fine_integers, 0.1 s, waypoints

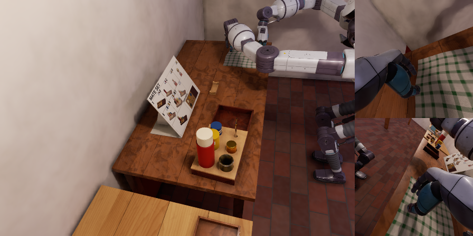R 621 -293 65, 0 0 -100, 4 100 0, 38, tips 22 28 154, 30 87 155, 6 87 155. L 851 -303 75, 1 0 -100, -35 94 -1, 38, tips 22 -28 153, 30 -87 155, 6 -87 155. Base. Camera 572 1423 1027, 31 -66 -69, -94 -31 -13
62083,-29343,6469,667,31374,-24,3821,2151,2841,15363,2992,8699,15472,560,8705,15464,85129,-30286,7469,-5570,30873,-78,3810,2156,-2847,15300,2993,-8672,15485,552,-8722,15471,0,0,0

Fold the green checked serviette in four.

61952,-28934,2554,585,31371,-12,3806,2141,2855,15363,2992,8732,15472,564,8748,15460,85149,-30282,5307,-2883,31272,-80,3822,2170,-2828,15301,2990,-8691,15489,552,-8738,15439,-36,39,1
